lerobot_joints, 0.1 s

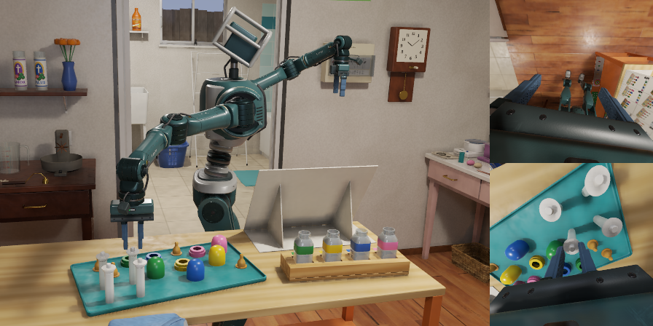R joints 94 139 -107 36 -80 79 -21, -257 -729 122, 0 0 -100, -99 -14 0, 27. L joints 114 30 -81 74 -74 115 -131, 494 176 448, 0 0 -100, 0 -100 0, 110. Torso joints 483. Base. Camera -48 -2035 689, 6 97 -25, 100 -6 3
{"right_j1.pos": 94.4, "right_j2.pos": 139.1, "right_j3.pos": -107.4, "right_j4.pos": 36.4, "right_j5.pos": -80.2, "right_j6.pos": 78.8, "right_j7.pos": -21.3, "right_grip.pos": 24, "left_j1.pos": 114.0, "left_j2.pos": 30.1, "left_j3.pos": -81.2, "left_j4.pos": 74.0, "left_j5.pos": -74.3, "left_j6.pos": 115.1, "left_j7.pos": -130.8, "left_grip.pos": 100, "t1.pos": 482.7, "forward.pos": 0.0, "left.pos": 0.0, "turn_left.pos": 0.0}

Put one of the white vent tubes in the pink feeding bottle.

{"right_j1.pos": 95.2, "right_j2.pos": 138.9, "right_j3.pos": -108.0, "right_j4.pos": 36.0, "right_j5.pos": -80.5, "right_j6.pos": 78.2, "right_j7.pos": -21.3, "right_grip.pos": 24, "left_j1.pos": 113.9, "left_j2.pos": 30.1, "left_j3.pos": -81.2, "left_j4.pos": 74.0, "left_j5.pos": -74.4, "left_j6.pos": 115.1, "left_j7.pos": -130.8, "left_grip.pos": 100, "t1.pos": 482.7, "forward.pos": -0.1, "left.pos": 0.0, "turn_left.pos": 0.0}
